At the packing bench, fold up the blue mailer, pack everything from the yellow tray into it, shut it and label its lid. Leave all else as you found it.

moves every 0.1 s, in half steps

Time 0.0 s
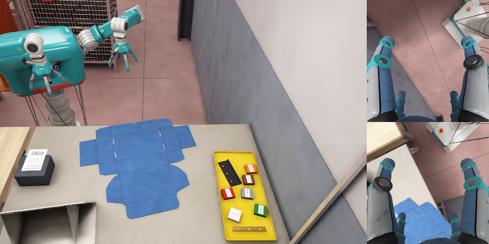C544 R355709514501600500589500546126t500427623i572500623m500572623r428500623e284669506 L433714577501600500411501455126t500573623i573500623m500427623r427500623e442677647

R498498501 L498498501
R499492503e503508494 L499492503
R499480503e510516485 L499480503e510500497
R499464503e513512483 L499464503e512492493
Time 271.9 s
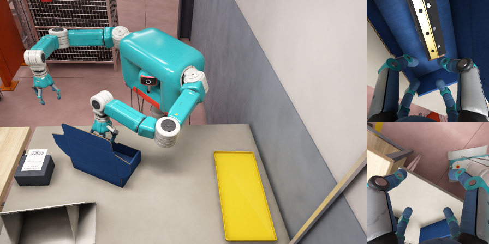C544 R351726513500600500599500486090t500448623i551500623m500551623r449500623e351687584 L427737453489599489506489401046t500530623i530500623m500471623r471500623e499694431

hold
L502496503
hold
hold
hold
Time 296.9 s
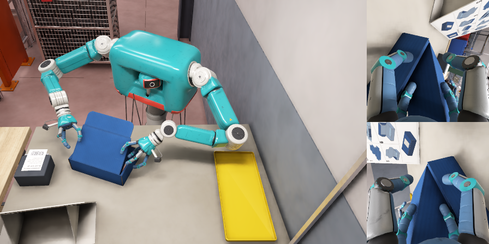C544 R396738450542552425553553566067t500460623i540500623m500540623r461500623e342718555 L459739432423551461507446416067t500540623i540500623m500460623r460500623e572719452

L515498494500498500500t500501500i501500500m500498500r506500499
L535492484m500497500r505500499
L551488479t500504500i504500500m500495500r501500500
Rm500501500 L552486478r499500500
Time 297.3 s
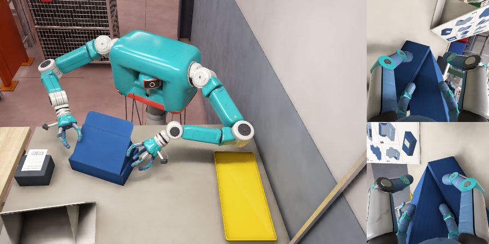C544 R396738450542551425553553566066t500460623i540500623m500539623r460500623e342718555 L467738429424551461507446416072t500543623i542500623m500457623r463500622e578716454

L547484477502500499500t500505500i505500500m500496500r491500501e542454512
L536478474506502499500i504500500r491500501e533442504
L523470468513504499500t500505501i505500500m500496500r490500501
Rm500502500 L507462465520504498500t500503500
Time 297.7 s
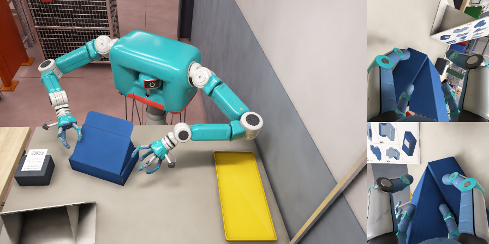C544 R396738450542551425553553566066t500460623i540500623m500539623r459500623e342718555 L474733422424555466505453412081t500548623i547500623m500453623r454500624e585704456

L495454464523506496500t500504500i505500500m500495500r494500500
L484450461526508496500t500503500
L473458467527508498500t500505500i505500500m500495500r495500500
Rr501500500 L460472480524506497500
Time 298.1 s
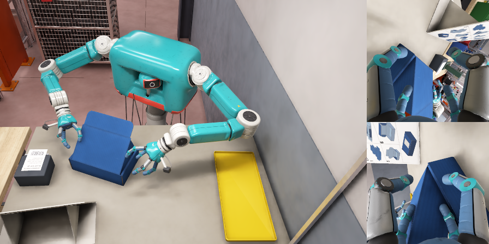C544 R396738450542551425553553566067t500460623i540500623m500540623r459500623e342718555 L469725414424562481500470405091t500552623i552500623m500448623r448500624e579696450

L445484489524506497500t500505500i505500500m500495500r495500500
L429492491524506497500t500503500
Rr502500500 L419494492524506497500t500504500i505500500m500495500r495500500
L414492493526508496500t500503500
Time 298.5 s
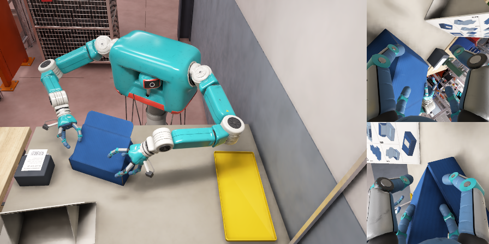C544 R396738450542551425553553566067t500460623i540500623m500540623r459500623e342718555 L453724412425566497494488401100t500557623i557500624m500443624r443500624e562698443

Rm500502501 L416492492526508496500t500505500i505500500m500495500r495500500
L418494491526506496500
R502498503 L424494494521504497500t500505500i505500500m500495500r495500500
Rr503500500 L435496497517504497500t500503500
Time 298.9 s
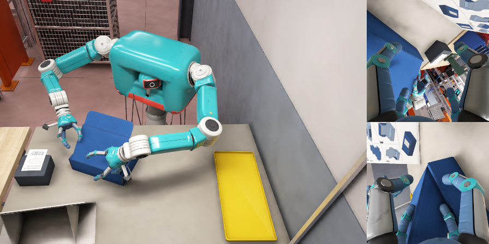C544 R396738450542551425553553566067t500460623i540500623m500541624r459500623e342718555 L435723411427567512489507401111t500562623i562500624m500438624r438500624e539698439

L448502503513502499500t500504500i505500500m500495500r495500500
Rm500501500 L452510510509502499500t500503500
L457516514t500505500i505500500m500495500r495500500
L462516518
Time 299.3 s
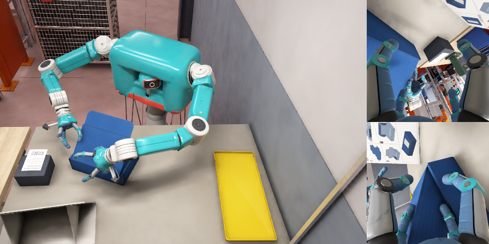C544 R396738450542551425553553566068t500460623i540500623m500541624r459500623e342718555 L425727413428567518488513402121t500568623i568500624m500433624r433500624e526699440

L467518519t500505500i504500500m500495500r495500500
Rr504500499 L470518520t500503500
Rm500501499 L473520518t500503500i504500500m500497500r497500500
L478520518
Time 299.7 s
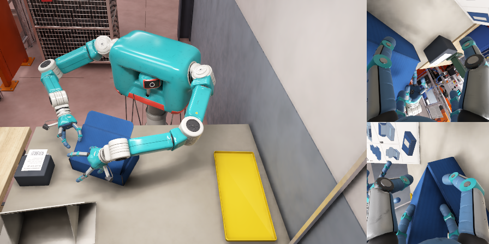C544 R396738450542551425553553566068t500460623i540500623m500541623r459500623e342718555 L418731417428567517488513402126t500572623i572500623m500428623r428500624e521701441

Rm500500499 L486520515i501500500
L494524517
R501498502 L501526518
Rm500500501 L506528518
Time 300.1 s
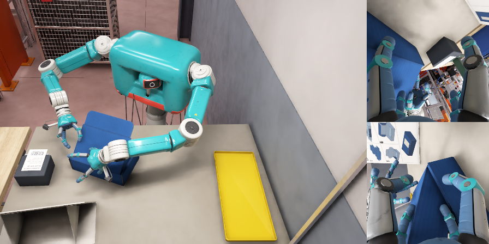C544 R396738450542551425553553566068t500460623i540500623m500541622r459500623e342718555 L417737420428567517488512402126t500573623i572500623m500428623r428500624e521704442

Rr504500500 L506520515
L502506508
L502502503
Rm500499500
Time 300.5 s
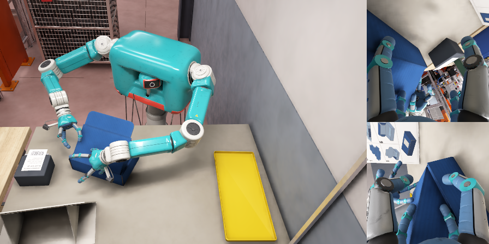C544 R396738450542552425553553566068t500460623i540500623m500541623r461500623e342718555 L418739421427567517488513402126t500573623i572500623m500428624r428500624e522706442

Lm500499499
R489494504t500502500i496500500m500496500r504500500
R464488510t500507499i490500498m500490498r510500498
R445486516t500515497i479500495m500479495r521500495
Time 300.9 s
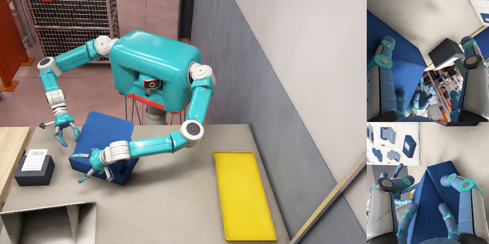C544 R391737452542552425553553566057t500464622i534500622m500535622r467500622e341716557 L418739421427567517488513402126t500573623i572500623m500428623r428500624e522706442

R438484521501500502500t500524492i468500487m500468487r531500487 Lm500498500
R455480529505500504500t500498502i504500502m500503502r495500502
R488474542511498507500
R516468558518498510500t500488504i518500506m500517506r482500506 L501500506
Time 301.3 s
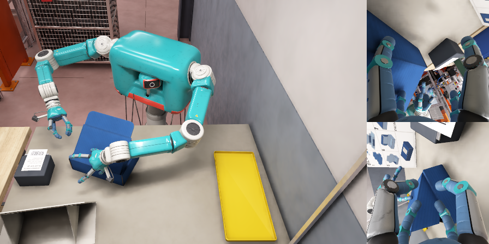C544 R384733459540558429550551570048t500468623i529500623m500529623r471500622e337709564 L418739421427567518488513402126t500573623i572500623m500428624r428500624e522706442

R534462573523498515500r492500502 L505500509m500498499
R543458581526498517500t500501499i501500500m500501500r499500500 L505500509
R547456584529498518500t500502500
R545456585529496518500i496500499m500496499r504500499
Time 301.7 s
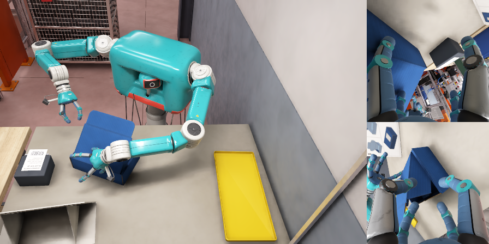C544 R393725477532575442543542579051t500468623i532500623m500532623r468500623e334697567 L418739422427567518488513402126t500573623i572500623m500427623r428500624e523706442

R546456586529496518500t500510497i485500495m500484495r516500495e499436487
R552456581531496517500t500501500i499500500m500499500r501500500 Lm500499499
R560458574531496517500t500510498i488500497m500488497r512500497
R568464553529496518500t500499502i503500503m500503503r497500503
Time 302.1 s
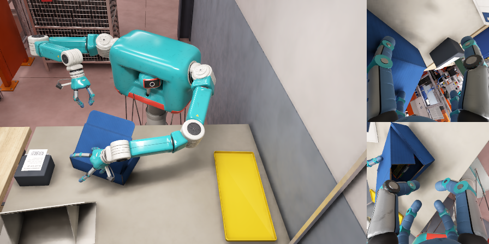C544 R405717494522589461536529588034t500475622i523500621m500523621r478500621e335685560 L418739422428567518488513402126t500573623i572500623m500427623r428500624e523706442

R579472523528498516500t500504499i494500499m500494499r506500499
R587480497525498515500t500509497i486500495m500486495r514500495 L503498501
R587486479522498513500t500499501i502500501m500502501r497500501
R586490472521498511500t500498502i503500502m500503502r497500502
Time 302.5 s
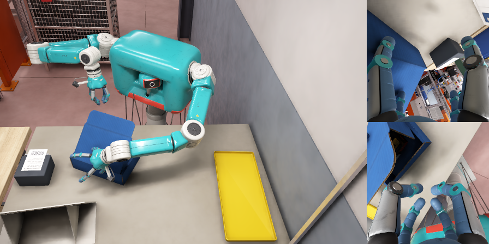C544 R423714493513597479533516593026t500478622i518500621m500518621r482500621e347678532 L418739422428567518488513402126t500573623i572500623m500427623r428500624e523706442

R581492473518498510500i508500504m500509504r491500504
R580492471518498510500t500501500i500500501m500500501r500500501
R582494470518498510500t500505498i493500498m500493498r507500498
R577494473515498510500t500503499i497500499m500497499r503500499 Lm500500501
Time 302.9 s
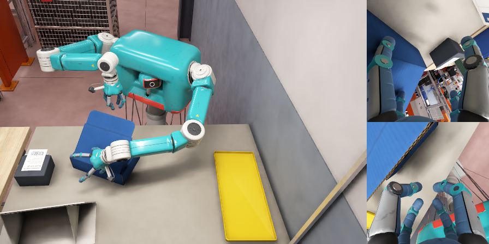C544 R440713487505600493530505595027t500479622i519500622m500519622r481500622e367673513 L418739422428567518488513402126t500573623i572500623m500427623r428500624e523706442

R564494478512498509500t500507498i490500496m500490496r510500496 Lm500500501
R545500478510498506500t500500501i499500500m500499500r501500500
R524510470506498503500t500498502i504500502m500504502r496500502
R508514474i507500503m500507503r493500503 Lm500500499
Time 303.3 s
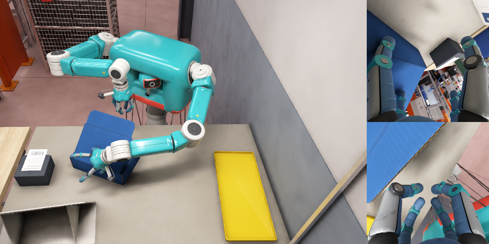C544 R449714481500600500529500596025t500480623i518500622m500518622r482500622e381672505 L418739422428567518488513402126t500573623i572500623m500427624r428500624e523706442

R503506489
Rt500499500
hold
hold
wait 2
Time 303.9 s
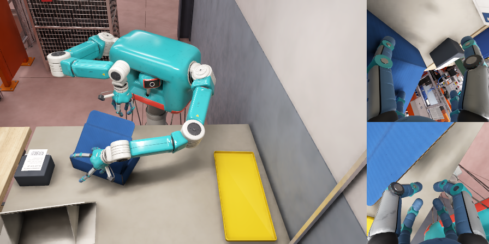C544 R449715480500600500529500596030t500478623i521500623m500521623r479500623e381673505 L418739422428567518488513402126t500573623i572500623m500427623r428500624e523706442

hold
hold
R499502491500502500500
R497510483500504500500
R500522493
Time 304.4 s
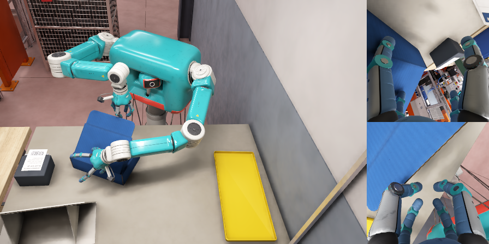C544 R448717478500600500531500595030t500479623i521500623m500521623r479500623e381674505 L418739422428567518488513402126t500573623i572500623m500427623r428500624e523706442

R503534505e497514499 Lm500500501
R503540505
R499542498t500497501
R496544493t500494502 Li502500499
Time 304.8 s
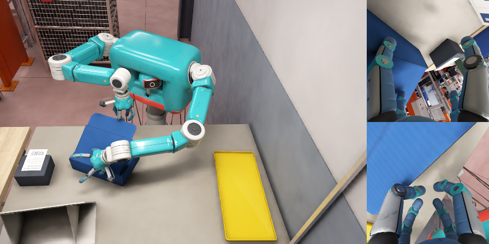C544 R449724479500600499530501595022t500487620i521500623m500521623r479500623e381677504 L419740421428567517487511401126t500573623i570500624m500427623r428500624e523706442

R494546490498500501500t500490503 L498496508504500500500
R494544485489500504500t500486505 Li504500499
R493542481481502507500t500482506 Li504500498
R492542479477502509500t500481506 Li504500498
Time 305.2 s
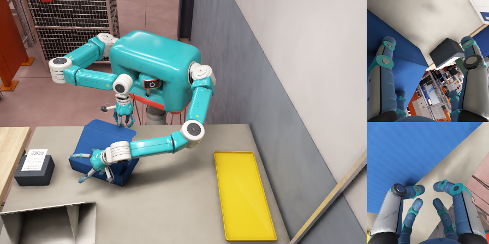C544 R448733477496599488530513595025t500483622i521500623m500521623r479500623e381681504 L419739421427566518486511402126t500573623i572500624m500427624r428500624e523706442

R492538482475502508500t500483504 L499498510m500500499
R492534479472500507500
R491532477472500507500t500488502
R492528475475500508500
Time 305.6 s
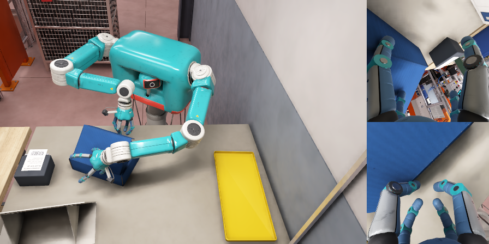C544 R447741472490594468529533590035t500473624i521500623m500521623r479500623e381683504 L418739421427566518487513402126t500573623i573500623m500428623r428500624e523706442

R493522476479500508500t500493501 Lm500499500
R496510486486500504500t500496501
R499500498496500500500t500498501
R508488521503500498500t500499501
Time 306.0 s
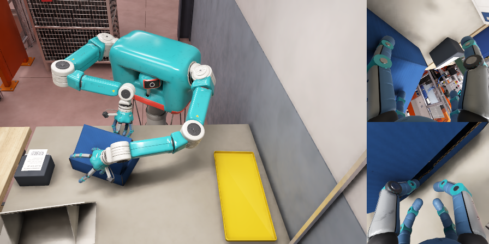C544 R446744470488592462528540587036t500472625i521500623m500521623r479500623e382684504 L418739421427566519487514402126t500573623i573500623m500427623r428500624e523706442

R514478543510500497500t500500501
R516468551514500496500t500501500
R515460549516500495500t500503499
R513450539516500495500t500503499
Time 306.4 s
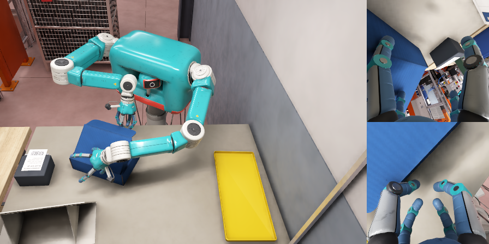C544 R449737481491595471529530591034t500474624i521500623m500521623r479500623e382681504 L418739422428567518487513402126t500573623i573500623m500427623r428500624e523706442

R509440527516500495500t500504499
R503432505514500496500t500504499
R495430484512500497500 Lm500501500
R489440469510500497500
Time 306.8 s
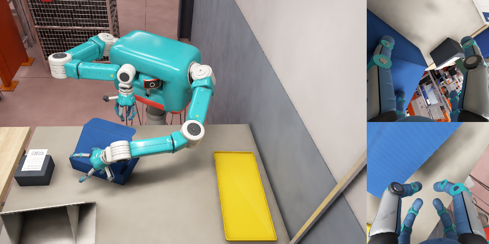C544 R449723480494598481530520593030t500478623i521500623m500521623r479500623e382675505 L418739422428567518487513402126t500573623i573500623m500427623r428500624e523706442

R487458459507500496500
R485482455 Lm500501501
R486500457 Li501500500
R491506473
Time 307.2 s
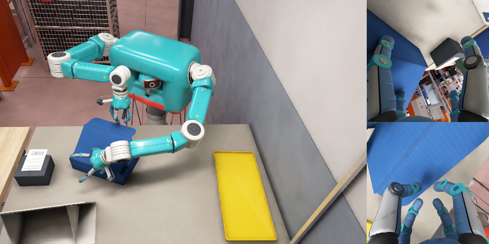C544 R446720471495599483530517594030t500478623i521500623m500521623r479500623e381674505 L418739422428567518487513402126t500573623i574500623m500427623r428500624e523706442

hold
hold
Li500500499
R501500502 Li499500500
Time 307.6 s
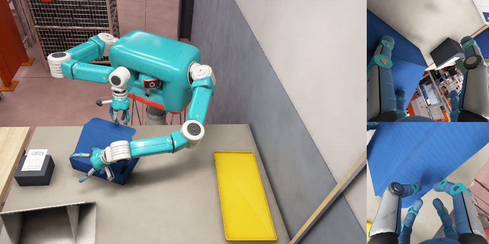C544 R446720470495598483530518594030t500478623i521500623m500521623r478500623e381674505 L418739422428567518487513402126t500573623i573500623m500427623r428500624e523706442

R498514497497500502500
R495530491493498504500 Lm500501500
R495530491486498504500
R497524495480498505500
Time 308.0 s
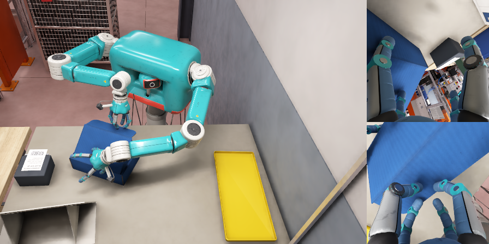C544 R445726468493597475528526592028t500480623i521500623m500521623r479500623e380676505 L418739422428567518487513402126t500573623i573500623m500428623r428500624e523706442

R497522495473500509500
R498524492469500511500
R497522490467500510500t500496501 Lm500499500
R497520490468500509500t500495502
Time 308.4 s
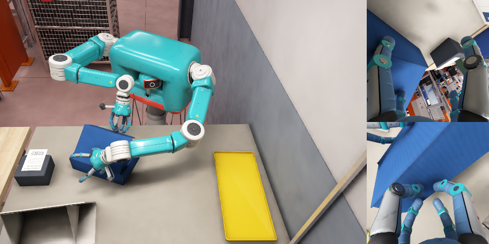C544 R444731466486588454525548584026t500482621i521500623m500521623r479500623e381677505 L418739422428567518487513402126t500573623i572500623m500428623r428500624e523706442

R496522489468500509500t500494502
R496522486468500509500t500493503
R496518486472500507500
R496516486476500507500t500492503 L501498502
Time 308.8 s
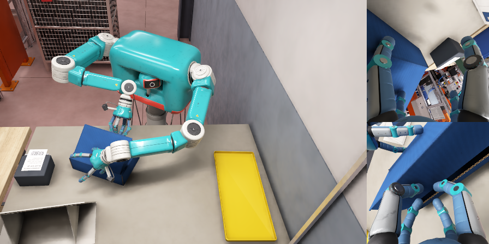C544 R443735463481574436522567571027t500481622i521500623m500521623r479500623e383679503 L418739422428567518487513402126t500573623i572500623m500427623r428500624e523706442

R496520489481500507500t500492503 L501504502
R497524495484502505500t500492503 L502510503i501500500
R500526500489502504500 L500514504
R499528503492500502500 L499518503i502500499m500501500
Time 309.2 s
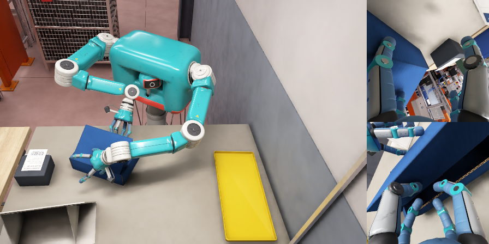C544 R443740463478566428519575563030t500478623i521500623m500521623r479500623e385682502 L418741422428567518487513402126t500573623i572500624m500425623r428500624e523707442

R501530506500500500500 L499520503
R501530509506500499500 L502520503m500503501
R502526508512500497500 L502520503
R502520508514502496500 L502520503i504500499m500505502
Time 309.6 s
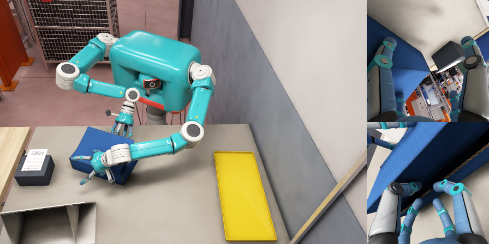C544 R444746465480570431520572567032t500477624i521500623m500521623r479500623e386686502 L418744422428566519487513402126t500573623i571500624m500424622r428500624e523708442

R500510504510502497500t500496501 Li505500498m500506502
R500504500t500497501 Lm500507503
Lm500507503
Li505500498m500507503
Rt500497501 Li506500497m500508503
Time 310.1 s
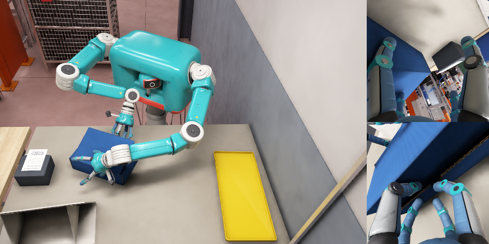C544 R444747466480572433521570569031t500477624i521500623m500521623r479500623e386687502 L418744422428567519487513402126t500573623i571500624m500425622r428500624e523709442

R500496500
R504488514t500498501 L499510503i506500497m500508503
R507478531502502499500 L499514503i507500497m500508503
R492464530512502497500 L502516503m500509503
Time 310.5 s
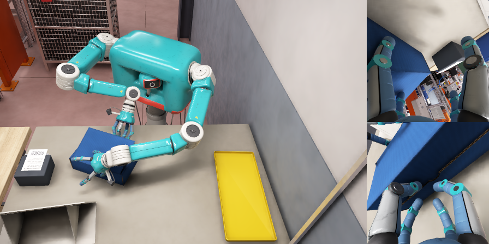C544 R445745469480572434522569569032t500476624i521500623m500521623r479500623e386687502 L418745422428566519487514402126t500573623i573500623m500425622r428500624e522709443

R476456521524500493500t500501500 L501514502
R470458513527500491500t500502499 L501514502
R471464506524500493500 L501514502m500509504
R478476487522500494500t500502499 L501512502m500510504
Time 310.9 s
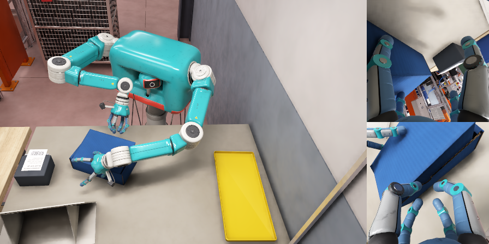C544 R439737472484584447525555580031t500477624i521500623m500521623r478500623e376681506 L418747422428566519487514402126t500573623i575500622m500426622r428500624e522710443

R484484470524500493500 Li503500499
R486488457527500491500 Li502500499m500511504
R484488449532500491500
R484496449533500490500 Li501500499m500512504
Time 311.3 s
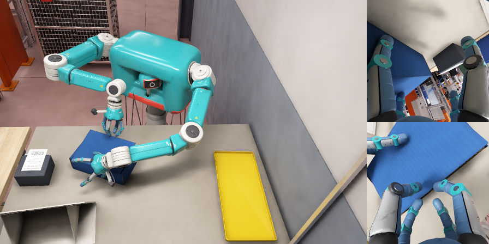C544 R436735464489594466528535589030t500478623i521500623m500521623r478500623e374680508 L418747422428566519487514402126t500573623i574500623m500426622r428500624e522710443

R488506456532500491500 L500504500
R491522468527500491500 L499486494i501500499
R494532478521500492500 L499462482t500497500i497500500m500509502r503500500
R495534487514500496500m500495498 L511440475t500488500i487500501m500508498r511500500
